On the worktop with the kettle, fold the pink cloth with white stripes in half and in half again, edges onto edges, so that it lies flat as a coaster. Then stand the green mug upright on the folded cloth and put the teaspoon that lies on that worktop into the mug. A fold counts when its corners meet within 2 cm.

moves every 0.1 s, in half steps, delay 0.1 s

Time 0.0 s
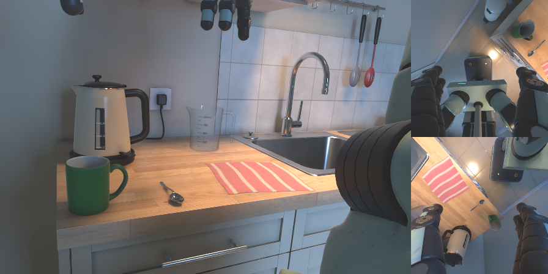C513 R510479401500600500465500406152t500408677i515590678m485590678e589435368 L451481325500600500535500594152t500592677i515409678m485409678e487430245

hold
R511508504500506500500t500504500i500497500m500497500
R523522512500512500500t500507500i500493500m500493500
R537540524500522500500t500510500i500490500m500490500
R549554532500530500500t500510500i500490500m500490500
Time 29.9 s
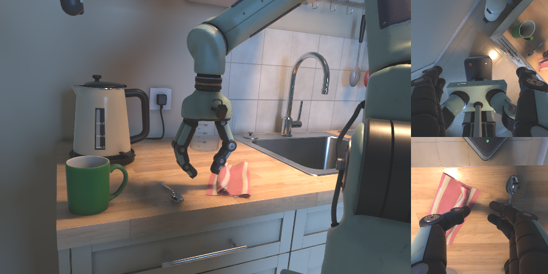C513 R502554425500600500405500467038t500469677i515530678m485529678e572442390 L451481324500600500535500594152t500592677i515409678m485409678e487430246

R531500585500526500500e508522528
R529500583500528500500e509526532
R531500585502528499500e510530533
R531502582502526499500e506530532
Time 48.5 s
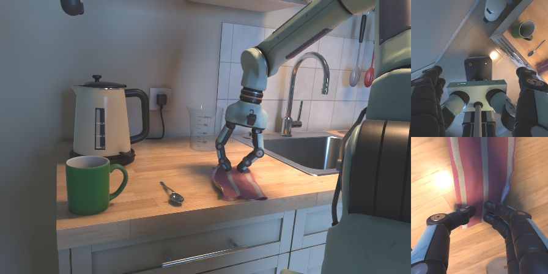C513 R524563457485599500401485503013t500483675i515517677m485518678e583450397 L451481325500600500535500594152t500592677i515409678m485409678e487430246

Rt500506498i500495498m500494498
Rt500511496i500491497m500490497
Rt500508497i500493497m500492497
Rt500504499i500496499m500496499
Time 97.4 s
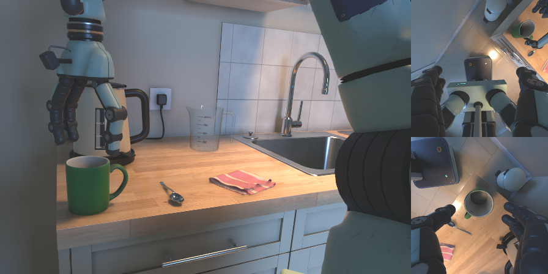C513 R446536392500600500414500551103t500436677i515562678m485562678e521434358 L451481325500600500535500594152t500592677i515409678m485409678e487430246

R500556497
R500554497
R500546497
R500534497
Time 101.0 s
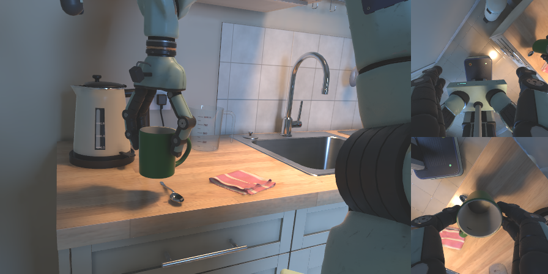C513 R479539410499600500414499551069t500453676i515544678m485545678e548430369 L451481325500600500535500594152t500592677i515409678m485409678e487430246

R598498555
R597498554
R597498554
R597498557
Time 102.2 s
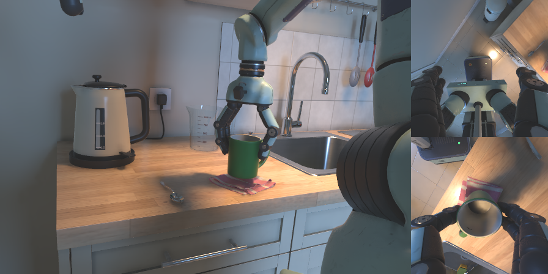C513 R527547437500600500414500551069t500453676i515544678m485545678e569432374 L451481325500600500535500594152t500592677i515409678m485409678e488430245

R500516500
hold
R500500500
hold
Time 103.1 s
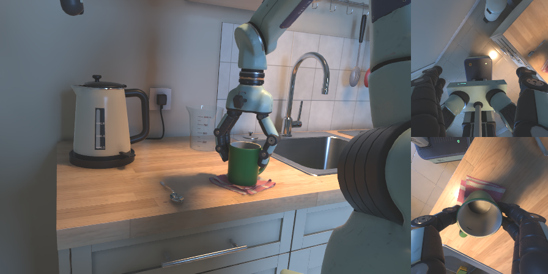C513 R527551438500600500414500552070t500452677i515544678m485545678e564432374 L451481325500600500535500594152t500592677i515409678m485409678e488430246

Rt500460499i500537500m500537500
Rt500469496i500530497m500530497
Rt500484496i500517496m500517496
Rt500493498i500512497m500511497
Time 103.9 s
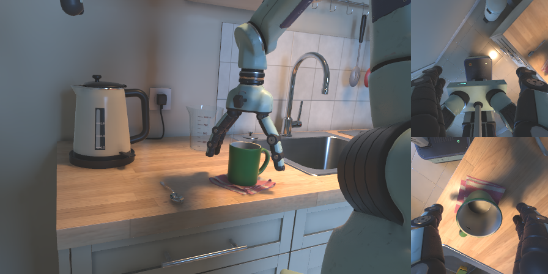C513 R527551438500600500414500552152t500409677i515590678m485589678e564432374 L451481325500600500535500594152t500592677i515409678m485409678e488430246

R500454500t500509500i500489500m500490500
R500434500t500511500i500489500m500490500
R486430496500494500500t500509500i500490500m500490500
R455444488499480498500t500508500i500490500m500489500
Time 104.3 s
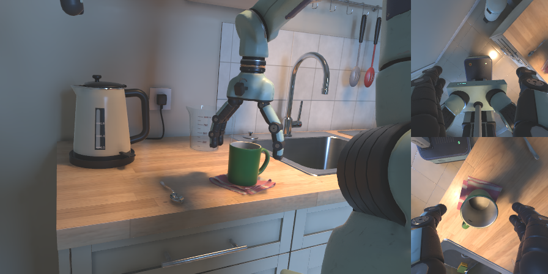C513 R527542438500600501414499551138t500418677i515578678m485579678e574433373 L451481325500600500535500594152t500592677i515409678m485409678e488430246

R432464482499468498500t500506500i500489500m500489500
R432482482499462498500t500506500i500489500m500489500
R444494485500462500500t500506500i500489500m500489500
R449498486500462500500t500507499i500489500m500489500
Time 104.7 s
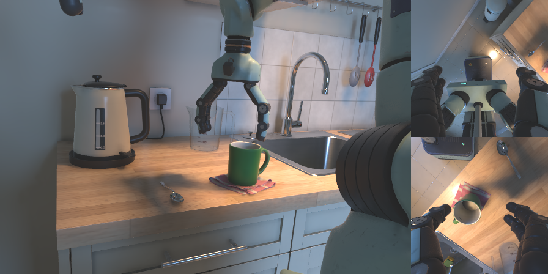C513 R516534435500600500406500534116t500427677i515566678m485566678e571433373 L451481324500600500535500594152t500592677i515409678m485409678e488430246

R446500486500460500500t500508499i500489500m500489500
R440500486500460500500t500509500i500489500m500489500
R440500486500460500500t500509500i500488497m500489497
R442498484498460501500t500509500i500488492m500488492
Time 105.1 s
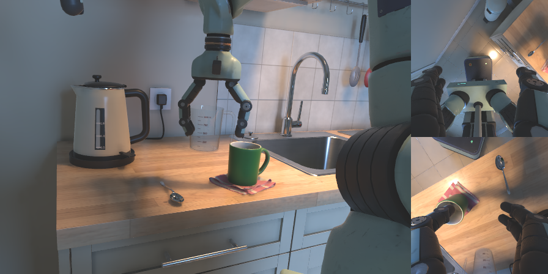C513 R504534432501600500400501505094t500437677i515553678m485553678e561431372 L451481325500600500535500594152t500592677i515409678m485409678e488430246

R444502485498460501500t500509500i500488487m500488487e450498491
R447506488501462502500t500509500i500490485m500489485e450498491
R447518488501464502500t500510496i500490489m500490489
R447538485500468500500t500510490i500490494m500491494
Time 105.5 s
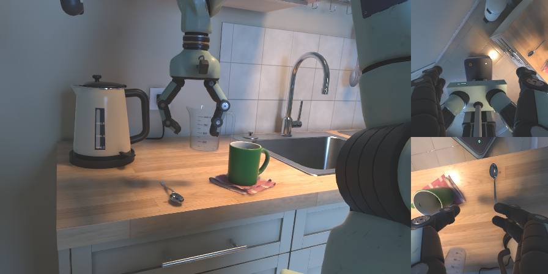C513 R492534429500600500403500476067t500448677i515537666m485537666e550431371 L451481325500600500535500594152t500592677i515409678m485409678e488430246

R449560486500474500500t500511486i500490498m500490498
R457578490501482502500t500510486i500495500m500495500
R469582492500488503500t500510491i500495500m500495500
R479568494500492503500t500509495i500495500m500495500
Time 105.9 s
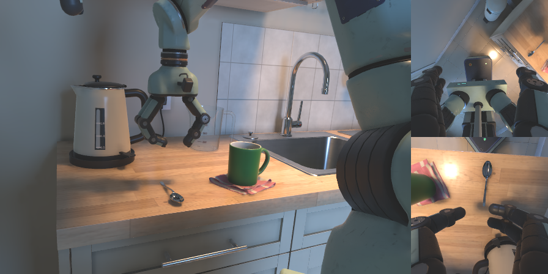C513 R481546426501600500409501458042t500462663i515526660m485526660e535433371 L451481325500600500535500594152t500592677i515409678m485409678e488430245

R487544498501494502500t500507499
R496520498t500506500
Rt500506500
Rt500505500
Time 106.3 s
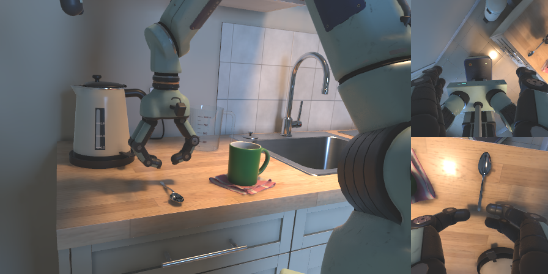C513 R478556426501600500412501453028t500471659i515521660m485522660e528436372 L451481325500600500535500594152t500592677i515409678m485409678e488430245

Rt500501500
Rt500501499i500498499m500498499
R499514498500504500500t500502500i500500501m500500501
R500532497500508500500t500502500i500499500m500499500
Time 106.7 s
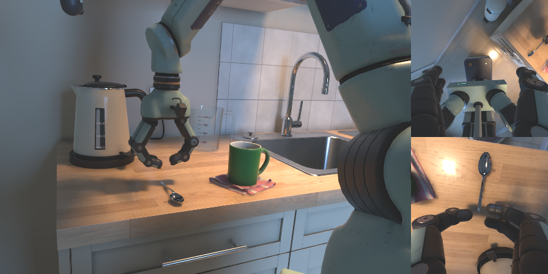C513 R478556426500600500412500453023t500475659i515521660m485521660e529436372 L451481325500600500535500594152t500592677i515409678m485409678e487430246

R502540496500508500500i500501500m500501500
R502538496500508500500t500501500
R500532497500506500500i500501500
R500526500
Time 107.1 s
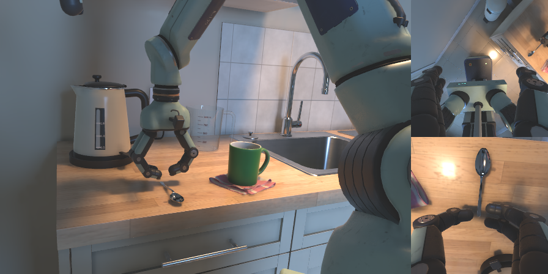C513 R479563425500600500409500458021t500477659i515521660m485521660e525438373 L451481325500600500535500594152t500592677i515409678m485409678e487430245

R501522502
R502520499
R500512497
R500504500
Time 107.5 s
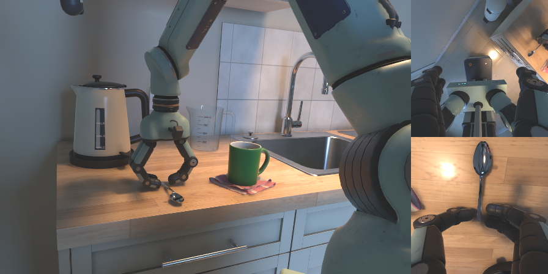C513 R479569425501600500409501460021t500477659i515521660m485521660e522440375 L451481325500600500535500594152t500592677i515409678m485409678e488430245

hold
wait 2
Rt500503500i500498500m500498500
Rt500505500i500495500m500496500
hold
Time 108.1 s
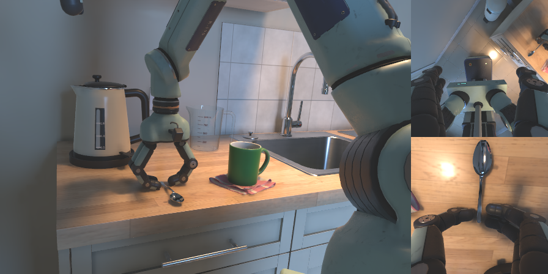C513 R479569425500600500409500460019t500479658i515520660m485520660e522440375 L451481325500600500535500594152t500592677i515409678m485409678e488430245

Rt500504500i500495500m500496500
Rt500503500i500495500m500496500
Rt500503500m500496500
Rt500503500i500495500m500496500
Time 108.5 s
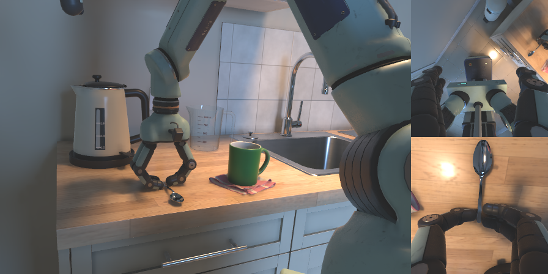C513 R479569425500600500409500460009t500484658i515514660m485516660e522440375 L451481325500600500535500594152t500592677i515409678m485409678e488430245

Rt500503500i500495500m500496500
Rt500504500m500496500
Rt500501500i500500501m500496500
Rt500499500i500501500m500499500
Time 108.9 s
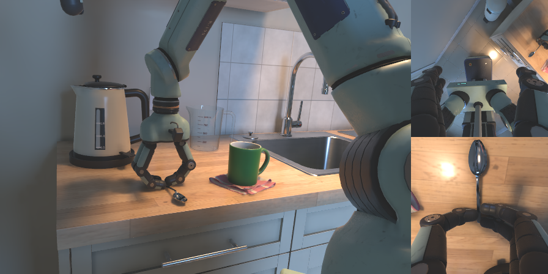C513 R479569425500600500409500460002t500487659i515510660m485512660e522440375 L451481325500600500535500594152t500592677i515409678m485409678e488430245

Rt500501498i500499499
Rt500503498i500497499m500499499
hold
Rm500498499
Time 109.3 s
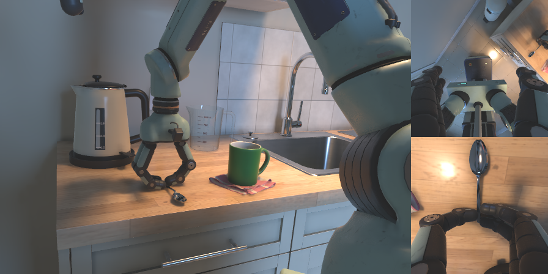C513 R479569425500600500409500460002t500486658i515510660m485511660e522440375 L451481325500600500535500594152t500592677i515409678m485409678e488430245

hold
hold
R500494500
R500486500e503494492
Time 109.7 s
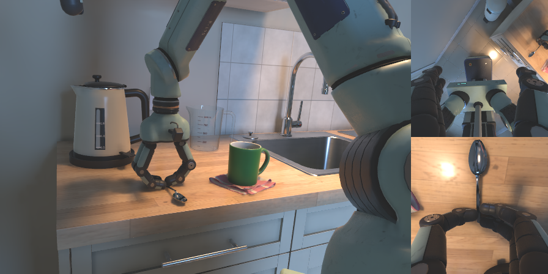C513 R479569425500600500409500460001t500486659i515509660m485511660e522440375 L451481325500600500535500594152t500592677i515409678m485409678e488430245

R500478500e508492491
R499474498e513492491
R500462500e521488490
R503446500e531482487
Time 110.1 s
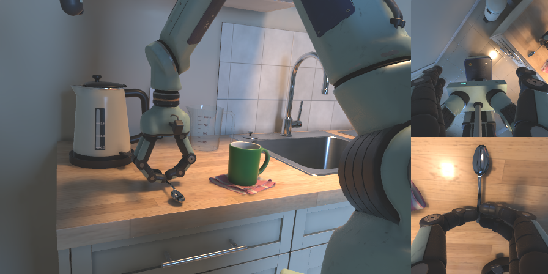C513 R479564425500600500409500460001t500486659i515509660m485511660e523438373 L451481325500600500535500594152t500592677i515409678m485409678e487430246

R508428503504498505500e555474484
R517418507507496508500
R526416509511492509500
R533420511513490512500
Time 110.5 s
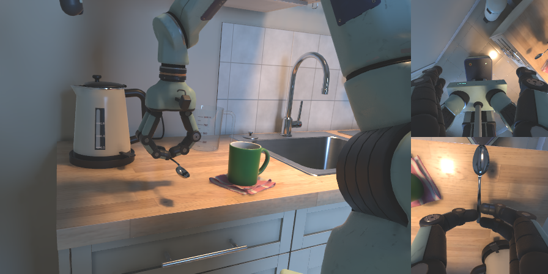C513 R481549426496600504410498458001t500486659i515509660m485511660e535433370 L451481325500600500535500594152t500592677i515409678m485409678e487430246

R536432511515490514500
R535448512516490515500
R533460514519488516500
R532466512520486517500e624520512
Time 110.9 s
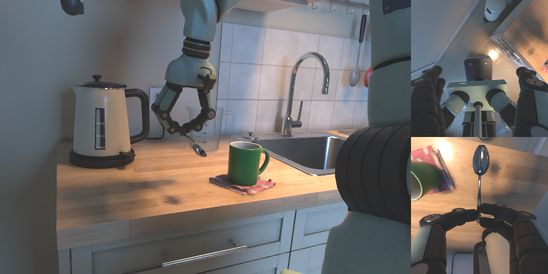C513 R488536429484598515414493450001t500486659i515509660m485511660e562431372 L451481325500600500535500594152t500592677i515409678m485409678e487430246

R535468512523486520500e619524500
R537470513524484522500
R537472513525484523500
R539474514525484523500
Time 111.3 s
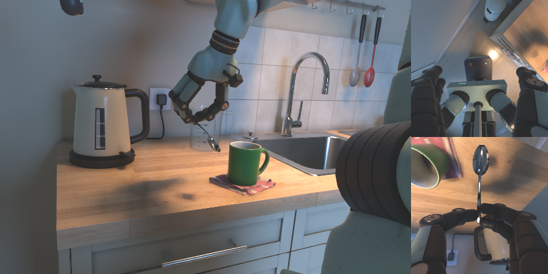C513 R495529432467590528421490439001t500486659i515509660m485511660e588436372 L451481324500600500535500594152t500592677i515409678m485409678e487430246

R539476514524484522500
R537476513524484522500
R537476515524484522500
R537474515525484523500
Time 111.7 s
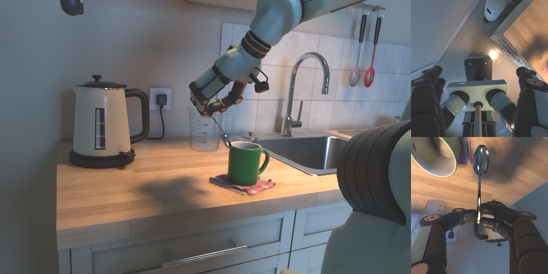C513 R502523435450577538430490429001t500486659i515509660m485511660e610445368 L451481325500600500535500594152t500592677i515409678m485409678e487430246

R539476514524484524500
R539476514522484523500
R537476515524484522500
R537476515525484523500
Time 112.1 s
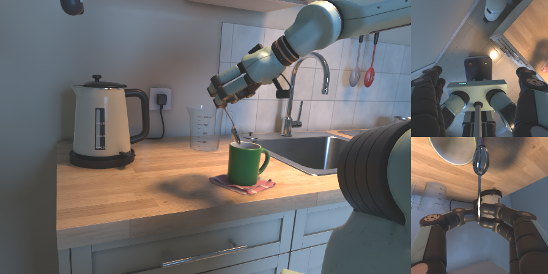C513 R510517439433560544441493420001t500486659i515509660m485511660e629459363 L451481325500600500535500594152t500592677i515409678m485409678e487430246

R537476515522484523500
R534478515521486521500
R527482513519488518500
R517490507512494511500
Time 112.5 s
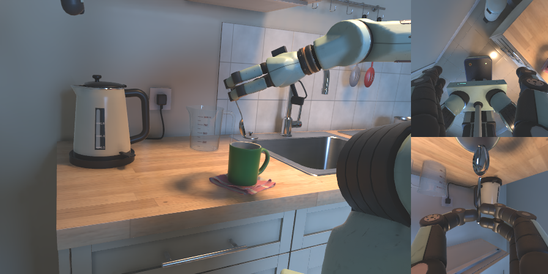C513 R517512442420541544451498413001t500486659i515509660m485511660e646483362 L451481325500600500535500594152t500592677i515409678m485409678e487430246

hold
hold
hold
hold
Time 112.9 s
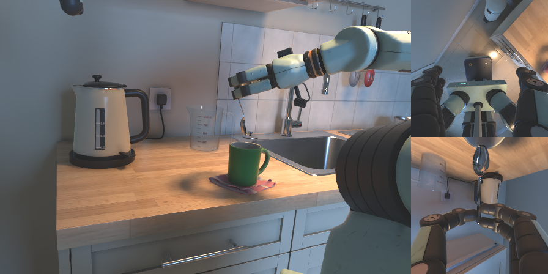C513 R518511442418537544452500412001t500486659i515509660m485511660e649491362 L451481324500600500535500594152t500592677i515409678m485409678e487430246

R504522499
R509546495
R510560494
R512564492
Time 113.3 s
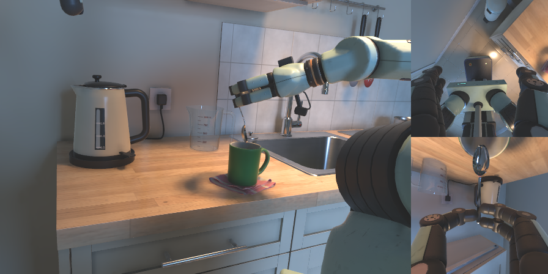C513 R520517442418537544452500412001t500486659i515509660m485511660e650492361 L451481325500600500535500594152t500592677i515409678m485409678e488430246

R510564494
R509558495
R506548498
R503538497
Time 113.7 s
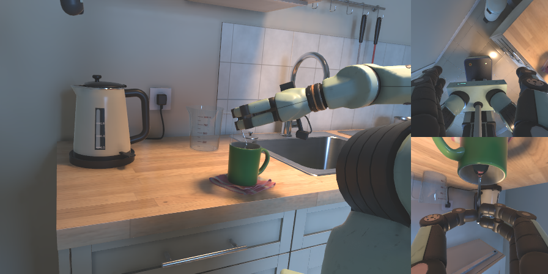C513 R522530441418537544452500412001t500486659i515509660m485511660e651496360 L451481325500600500535500594152t500592677i515409678m485409678e488430246

R500534497
R502530499499500498500
R500520500
hold
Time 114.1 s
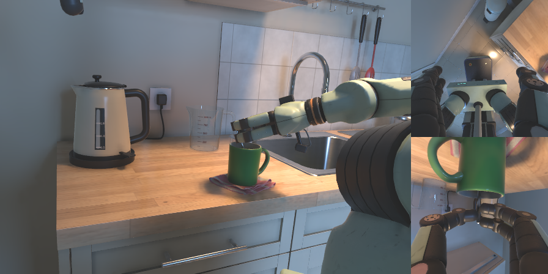C513 R522537440418537544453500412001t500486659i515509660m485511660e651495360 L451481325500600500535500594152t500592677i515409678m485409678e488430246

hold
hold
hold
Rt500502499i500499499m500499500
Rt500501500i500499500m500499500
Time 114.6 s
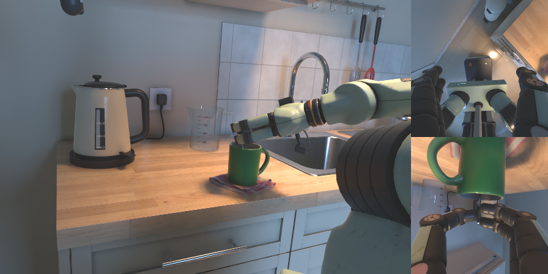C513 R522537440418537544453500412001t500486659i515509660m485511660e650494361 L451481325500600500535500594152t500592677i515409678m485409678e488430246

Rt500499500i500501500m500501500
hold
Rt500498500i500502500m500502500
Rt500498500i500503500m500503500
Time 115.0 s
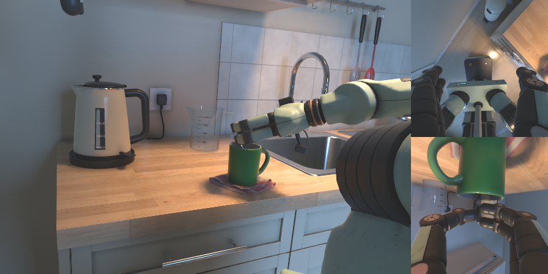C513 R522537440418537544453500412002t500486659i515509660m485511660e650494361 L451481325500600500535500594152t500592677i515409678m485409678e488430246

Rt500495500i500508500m500506500
Rt500492499i500510500m500509500
Rt500489500i500512500m500511500
Ri500510500
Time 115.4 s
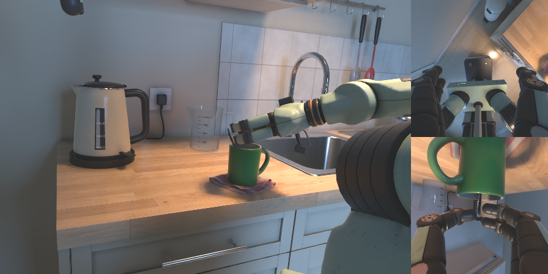C513 R522537440418537544453500412013t500481659i515516660m485517660e650494361 L451481325500600500535500594152t500592677i515409678m485409678e488430246

Ri500506500
hold
hold
hold
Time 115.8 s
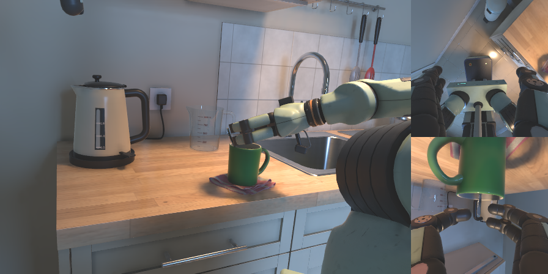C513 R522537440418537544453500412030t500472659i515525660m485525660e650494361 L451481325500600500535500594152t500592677i515409678m485409678e488430246

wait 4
R506490498
R519476491
R531464484
R536458480
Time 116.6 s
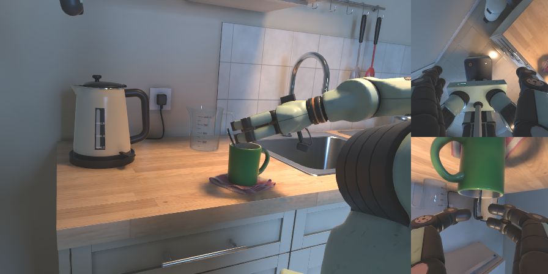C513 R523535440418538544452500412030t500472659i515525660m485525660e652498358 L451481325500600500535500594152t500592677i515409678m485409678e488430246

R541454478e519542449
R550448472e516528436
R556446470e511510427
R556446470e507498425
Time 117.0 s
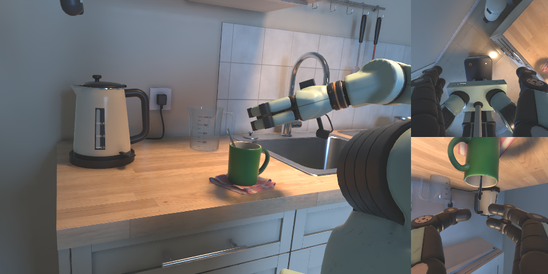C513 R533525435419538544452500412030t500472659i515525660m485525660e657506346 L451481325500600500535500594152t500592677i515409678m485409678e487430246

R547454475e503492436
R536466480e499488450
R522480489e498490470
R509490495e500498487
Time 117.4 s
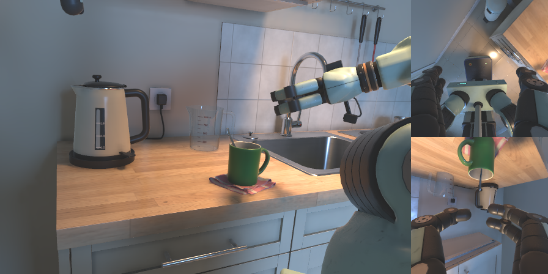C513 R543516429419538544452500412030t500472659i515525660m485525660e657504332 L451481325500600500535500594152t500592677i515409678m485409678e487430246

Re500502500
hold
hold
hold
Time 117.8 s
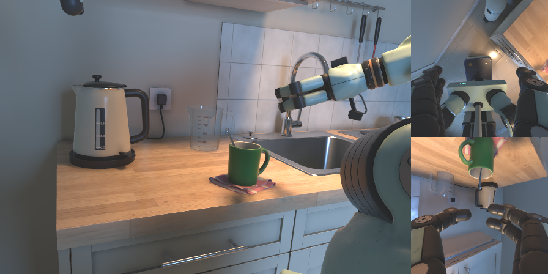C513 R544515429418538544452500412030t500472659i515525660m485525660e657503331 L451481325500600500535500594152t500592677i515409678m485409678e488430246

hold
hold
hold
hold
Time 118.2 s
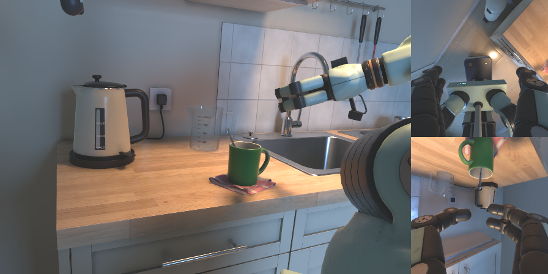C513 R544515429418538544452500412030t500472659i515525660m485525660e657504331 L451481325500600500535500594152t500592677i515409678m485409678e488430246

hold
hold
hold
hold
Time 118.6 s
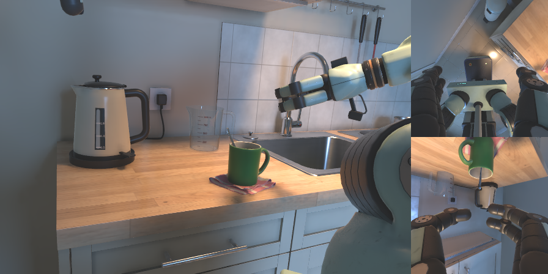C513 R544515429418538544452500412030t500472659i515525660m485525660e657504331 L451481325500600500535500594152t500592677i515409678m485409678e488430246

done
